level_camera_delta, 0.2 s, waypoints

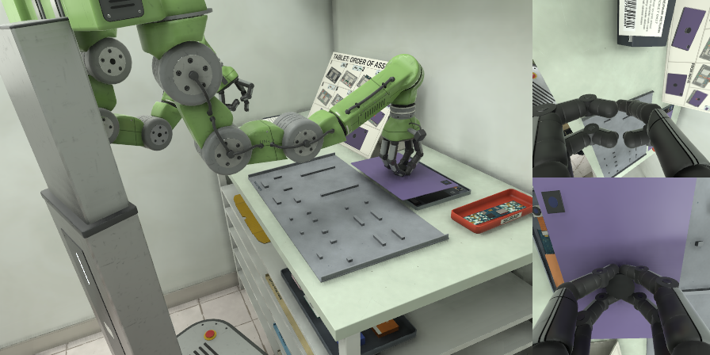R 298 488 934, -1 100 -1, -96 -1 -28, 0, tips 20 -10 144, 18 5 145, -18 5 145, -18 -7 145. L -113 362 1244, 49 87 -1, 86 -48 19, 0, tips 0 0 147, 18 -11 108, -18 -11 108, -18 11 109. Base. Camera 540, -6 45 89, 99 12 0

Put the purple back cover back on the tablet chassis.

R524503508500500499500t498518490i500469480m500470480r500535478 L500500500t500500500i500500500m500500500r500500500 B500500500
